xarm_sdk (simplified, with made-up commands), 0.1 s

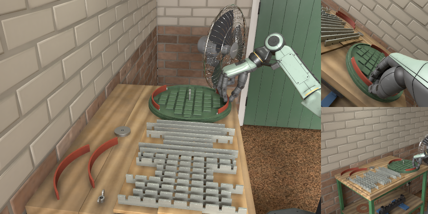R 340 -269 33, 16 -1 -99, 96 -22 16, 4, tips 19 43 149, 30 67 150, 8 66 149, -14 51 67. Base. Camera 776 733 514, -14 -88 -44, -99 16 -1
arm.set_servo_cartesian([339.7, -269.2, 32.9, 171.0, -1.6, 77.6])
arm.set_gripper_position(33)
arm.move_thumb(18.7, 43.3, 149.0)
arm.move_index(30.2, 67.4, 149.8)
arm.move_middle(8.3, 66.1, 149.3)
arm.move_ring(-13.6, 51.5, 67.4)
base.move(0.0, 0.0, 0.0)

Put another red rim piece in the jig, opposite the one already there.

arm.set_servo_cartesian([339.7, -269.3, 33.0, 170.9, -1.6, 77.6])
arm.set_gripper_position(70)
arm.move_thumb(18.7, 40.2, 149.0)
arm.move_index(30.2, 71.4, 149.8)
arm.move_middle(8.3, 70.1, 149.3)
arm.move_ring(-13.5, 51.6, 67.4)
